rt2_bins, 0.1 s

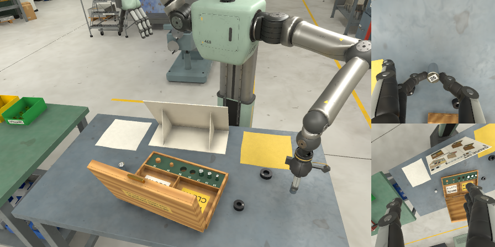R 416 -248 609, 0 0 -100, 0 100 0, 126, tips 0 -75 145, 23 74 147, 0 74 147, -23 74 147. L 421 498 96, 0 0 -100, 99 14 0, 20, tips 0 20 145, 23 -85 142, 0 -18 146, -23 -84 143. Base. Camera 1169 538 919, -64 -47 -61, -55 83 -7

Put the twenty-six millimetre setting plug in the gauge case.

0 128 128 128 128 128 128 0 128 128 128 128 128 128 128 128 128 128 128 128 130 117 135 128 128 128 244 128 126 127 128 128 128 128 130 126 128 128 128 128 128 128
